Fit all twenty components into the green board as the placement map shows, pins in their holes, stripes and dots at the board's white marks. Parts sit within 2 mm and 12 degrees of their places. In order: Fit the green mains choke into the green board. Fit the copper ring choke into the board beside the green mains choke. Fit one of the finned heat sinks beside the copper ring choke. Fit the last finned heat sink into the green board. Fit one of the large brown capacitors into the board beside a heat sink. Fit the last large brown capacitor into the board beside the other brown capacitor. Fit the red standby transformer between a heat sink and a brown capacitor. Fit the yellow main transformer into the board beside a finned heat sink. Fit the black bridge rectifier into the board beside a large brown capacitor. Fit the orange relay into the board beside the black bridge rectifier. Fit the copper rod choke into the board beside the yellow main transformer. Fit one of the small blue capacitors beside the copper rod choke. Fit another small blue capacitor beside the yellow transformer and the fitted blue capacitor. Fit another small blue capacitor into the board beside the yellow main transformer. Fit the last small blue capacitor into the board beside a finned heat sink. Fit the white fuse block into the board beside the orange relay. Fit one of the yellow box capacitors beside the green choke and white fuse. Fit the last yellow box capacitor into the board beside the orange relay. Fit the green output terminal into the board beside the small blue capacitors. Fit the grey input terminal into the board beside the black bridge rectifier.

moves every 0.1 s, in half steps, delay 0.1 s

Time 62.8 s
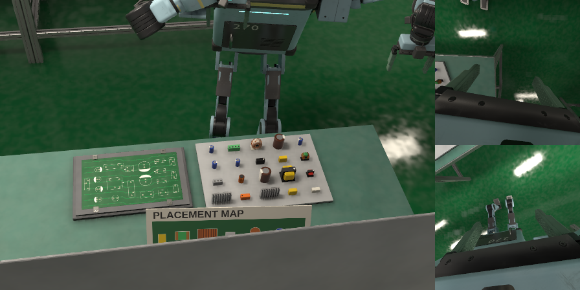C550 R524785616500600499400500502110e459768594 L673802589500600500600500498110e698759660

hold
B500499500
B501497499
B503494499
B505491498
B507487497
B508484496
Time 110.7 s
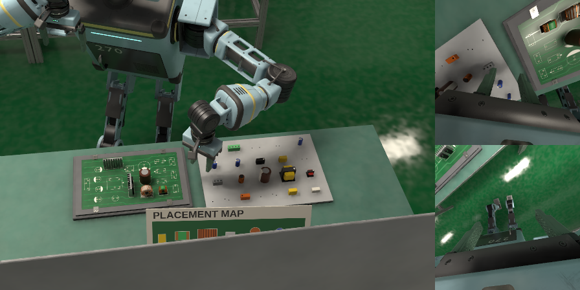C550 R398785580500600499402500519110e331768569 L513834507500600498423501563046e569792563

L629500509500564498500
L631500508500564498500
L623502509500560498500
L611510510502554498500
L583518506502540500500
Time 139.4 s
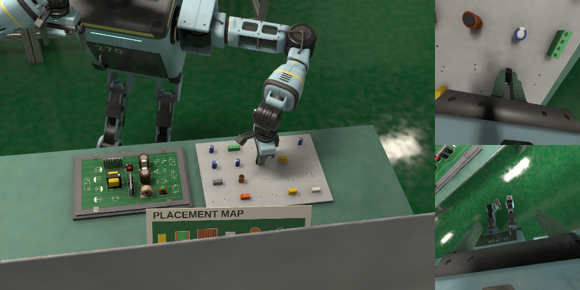C550 R398785580500600499402500519110e331768569 L554853526500600499484501599011e583785597

L498482500
L496466498
L482450499
L460446497
L430464497
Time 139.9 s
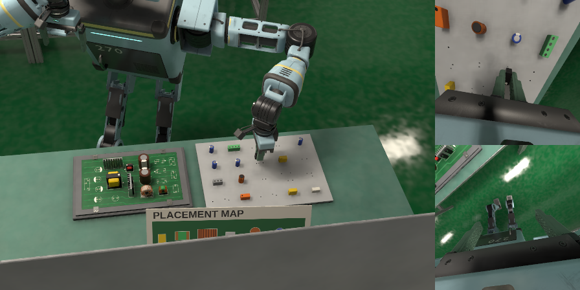C550 R398785580500600499402500519110e331768569 L549843526500600499484501599011e583785596

L405486495
L387498494
L377500493e476524420
L373502493500502502500e466520412
L375500493e455518407
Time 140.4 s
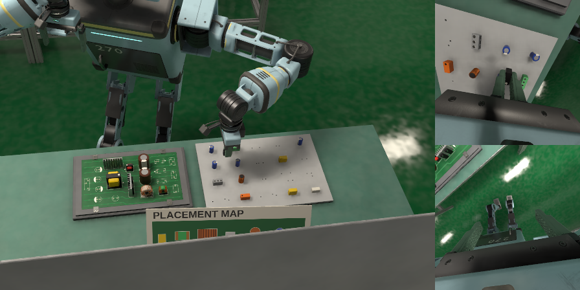C550 R398785580500600499402500519110e331768569 L520841525500600499485501599011e577790577

L375502495e447518406
L375502497e433522403
L375500495e421522404
L379502495e419520414
L393510496e421516428
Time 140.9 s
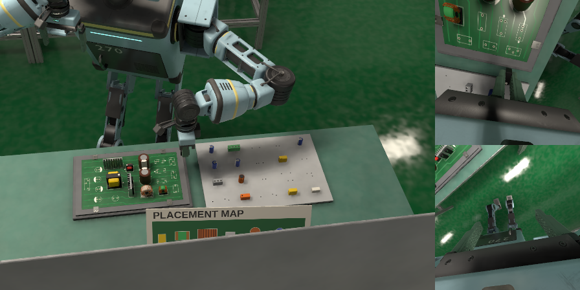C550 R398785580500600499402500519110e331768569 L486842524500600499485501599011e558796552

L412518498
L442524498
L470526498
L488518499500500500500
hold
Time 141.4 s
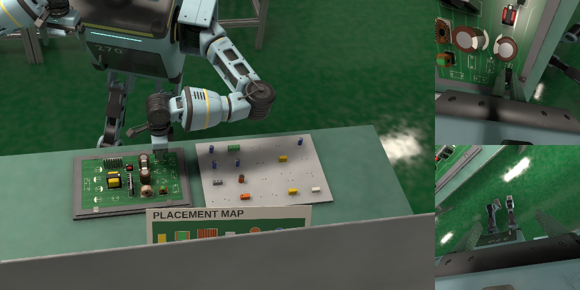C550 R398785580500600499402500519110e331768569 L472847523500600499485501599011e547800543

hold
hold
L500506502498500502500
L500514502
L502516500500500502500
L502512500
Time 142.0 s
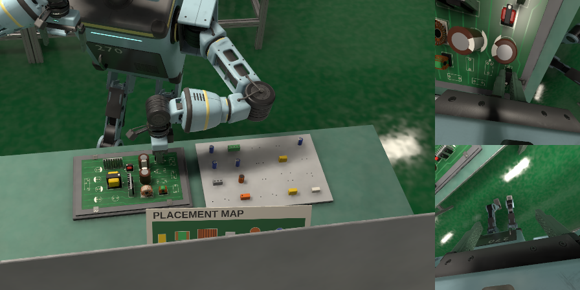C550 R398785580500600499402500519110e331768569 L472849523499600498485502599011e548801544

L500510500
L500508500
hold
L500502500
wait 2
L500502500500498500514
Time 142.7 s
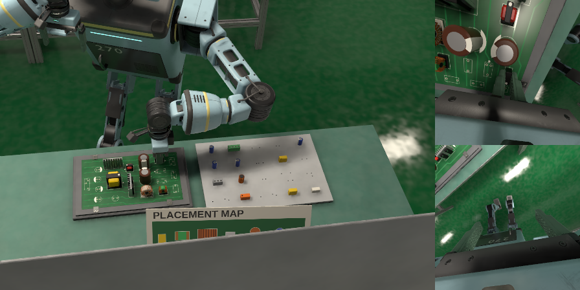C550 R398785580500600499402500519110e331768569 L472851523499600498485502599011e548802544

hold
L500502500500500500500
hold
L500490500
L500470500
L512456493
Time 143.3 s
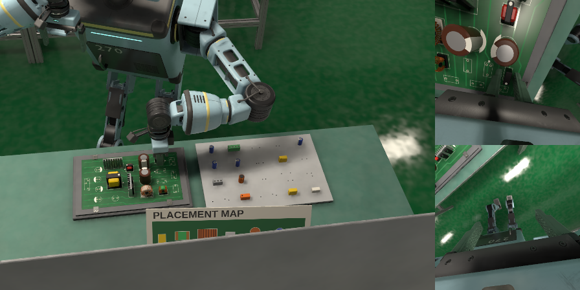C550 R398785580500600499402500519110e331768569 L472850523499600498484502599025e548801544

L531454484
L558466472
L587482460
L609496450
L616502445
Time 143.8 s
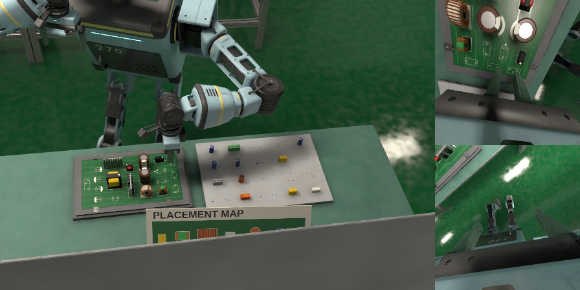C550 R398785580500600499402500519110e331768569 L487841516499600498484502599025e559796552

L618502443e546484547
L620500443500500498500e539482543
L622498443
L622500443
L614506447500502498500
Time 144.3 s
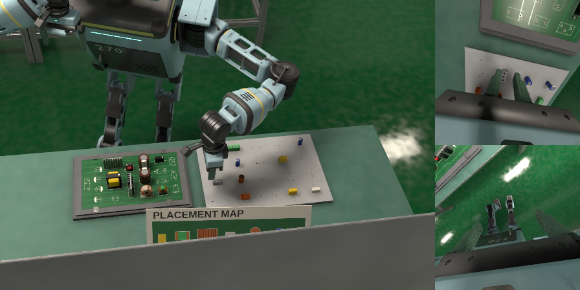C550 R398785580500600499402500519110e331768569 L519841500499600499484501599025e568793562

L599512455
L576520464
L545526479
L521524488
hold
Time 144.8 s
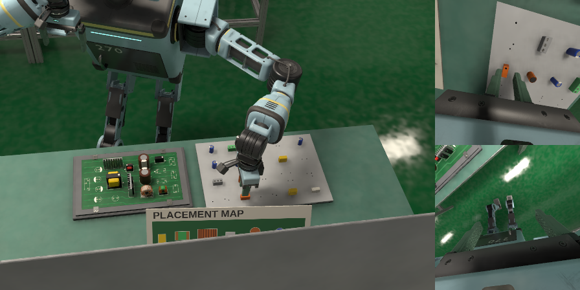C550 R398785580500600499402500519110e331768569 L540846491500600499485501599025e569794563

hold
hold
hold
L500510500
L500520500
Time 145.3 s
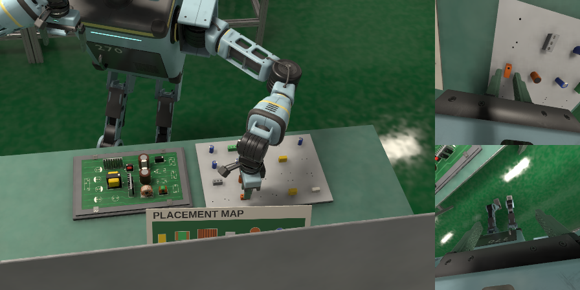C550 R398785580500600499402500519110e331768569 L540846490500600499485501599025e569794563

L500526500
L498524500
L500520502
L500512500
hold
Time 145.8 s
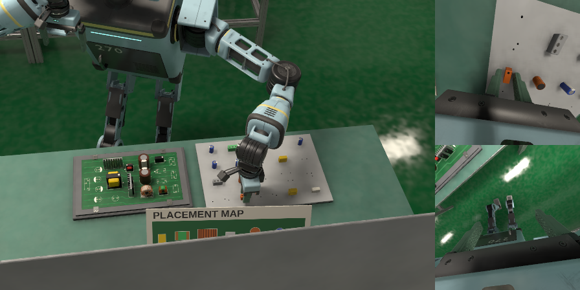C550 R398785580500600499402500519110e331768569 L540852491500600499485501599025e568796563

hold
hold
L500500500500498500475
hold
L500500500500500500500
hold
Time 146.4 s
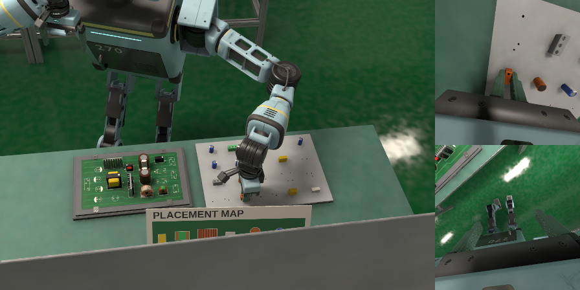C550 R398785580500600499402500519110e331768569 L540853490500600499485501599012e568796563

L500490500
L498474500
L488458503
L473446510
L447454518
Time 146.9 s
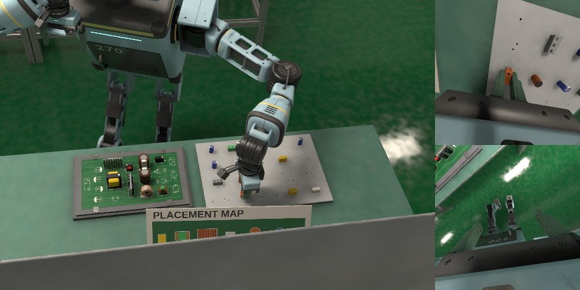C550 R398785580500600499402500519110e331768569 L538846491500600499485501599012e569794563

L418476526e491492487
L396496534e484496479
L384500537
L379500541
L379500541
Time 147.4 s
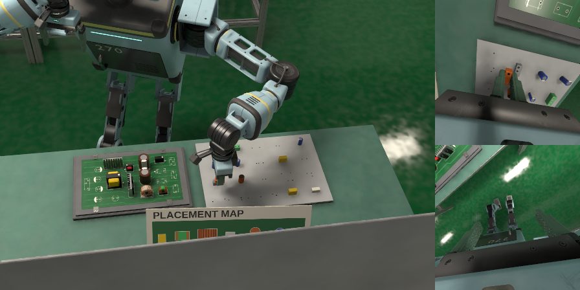C550 R398785580500600499402500519110e331768569 L513842500501600498485502599012e564794557

L381500539
L381500539
L387504538e444506452
L402514533
L428520525
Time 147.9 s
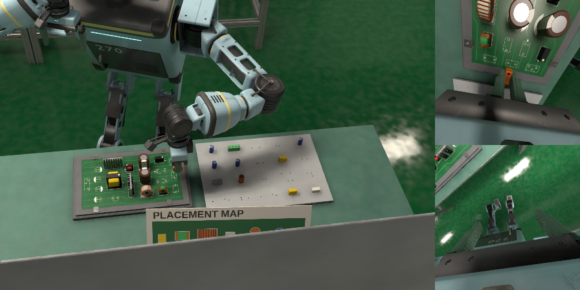C550 R398785580500600499402500519110e331768569 L482842510501600498485502599012e550797544

L457526515
L480522507
L492512503
hold
hold
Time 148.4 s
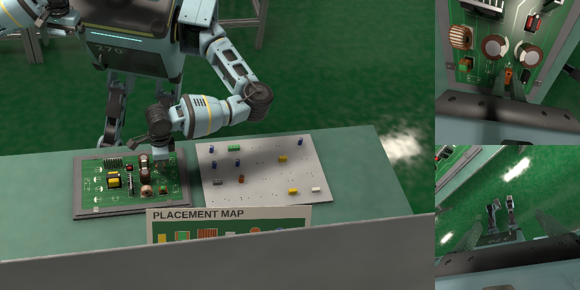C550 R398785580500600499402500519110e331768569 L474847513500600498485502599012e546800542

hold
L502508500
L502516500
L500516500
L500512500
L500510500
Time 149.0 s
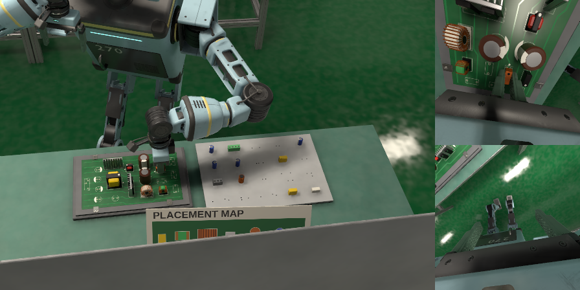C550 R398785580500600499402500519110e331768569 L474850513500600499485501599012e546801542

L500508500
hold
hold
L500504500500500500518
hold
hold
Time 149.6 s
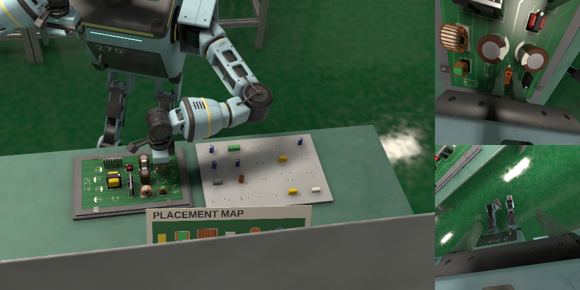C550 R398785580500600499402500519110e331768569 L474851513500600499485502599025e546802543

hold
L500490500
L500474500
L510458497
L526450496
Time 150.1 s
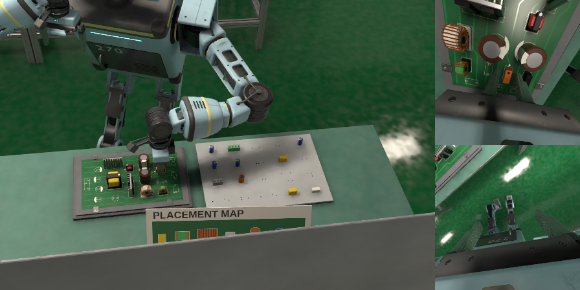C550 R398785580500600499402500519110e331768569 L474848513500600498485502599030e546799543

L552458494
L582480494
L606494490
L616498490
L620500489
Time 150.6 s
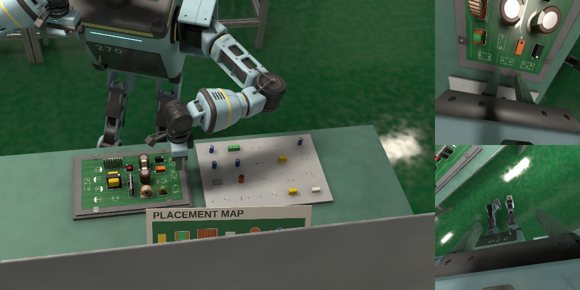C550 R398785580500600499402500519110e331768569 L494840511500600498485502599030e561796554

L624500489e559478568
L624500489
L622500489
L608502490
L588502492
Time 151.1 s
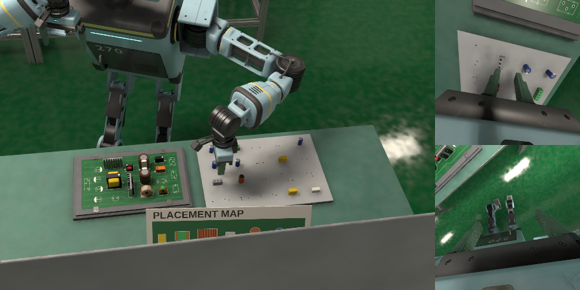C550 R398785580500600499402500519110e331768569 L526841508500600499485501599030e574792571

L560508496
L532518498
L514518499
hold
hold
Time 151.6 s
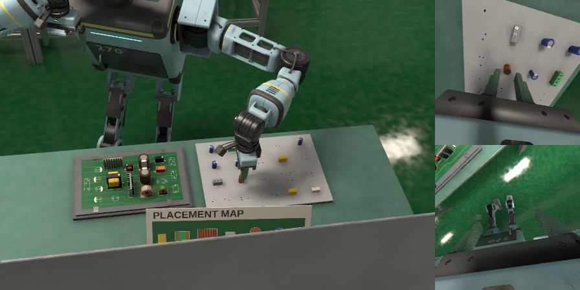C550 R398785580500600499402500519110e331768569 L538844507500600499485501599030e576791575

hold
L498512500
L498526498
L500532498
L500532500
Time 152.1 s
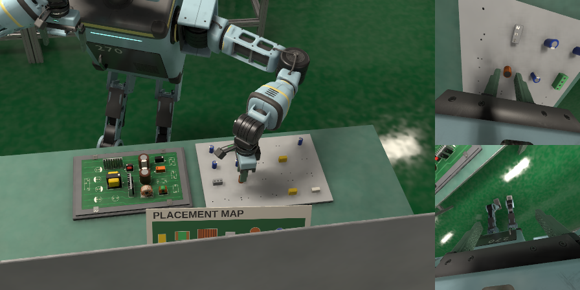C550 R398785580500600499402500519110e331768569 L537848507500600499485501599030e576792575

L500524500
L500514500
L500506500
hold
hold
